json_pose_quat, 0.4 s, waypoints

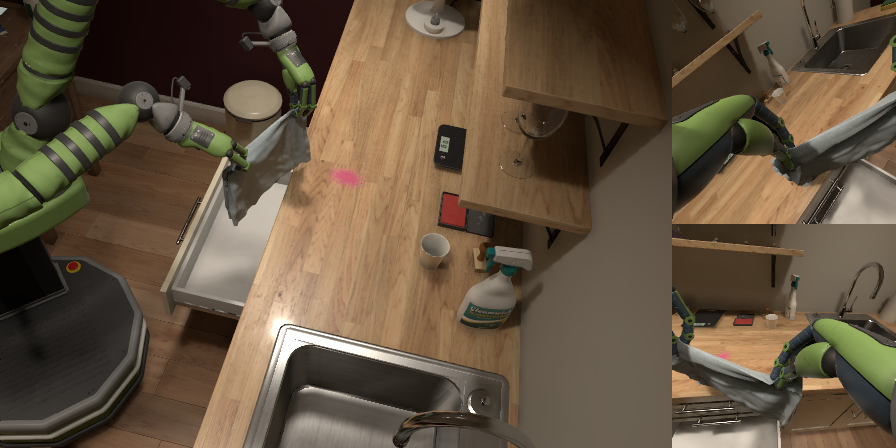R 357 553 1124, -10 47 -88, 90 42 13, 0, tips 12 36 146, 25 43 144, 7 51 144. L 279 753 1126, 9 0 -100, -95 -29 -8, 1, tips 14 -28 147, 24 -44 143, 8 -44 145. Camera 1200 160 2098, -48 40 -79, 54 84 10
{"right": {"position": [0.357, 0.553, 1.124], "rotation": [0.168, -0.506, -0.827, -0.180], "gripper": 0.000, "thumb": [0.012, 0.036, 0.146], "index": [0.025, 0.043, 0.144], "middle": [0.007, 0.051, 0.144]}, "left": {"position": [0.279, 0.753, 1.126], "rotation": [0.025, -0.804, 0.593, -0.037], "gripper": 0.001, "thumb": [0.014, -0.028, 0.147], "index": [0.024, -0.044, 0.143], "middle": [0.008, -0.044, 0.145]}}

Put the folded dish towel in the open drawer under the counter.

{"right": {"position": [0.294, 0.627, 1.121], "rotation": [0.134, -0.358, -0.909, -0.167], "thumb": [0.018, 0.067, 0.140], "index": [0.018, 0.026, 0.134], "middle": [0.006, 0.038, 0.138]}, "left": {"position": [0.145, 0.787, 1.124], "rotation": [0.047, -0.885, 0.452, -0.101], "gripper": 0.000, "thumb": [0.017, -0.062, 0.142], "index": [0.018, -0.028, 0.134], "middle": [0.006, -0.031, 0.138]}}
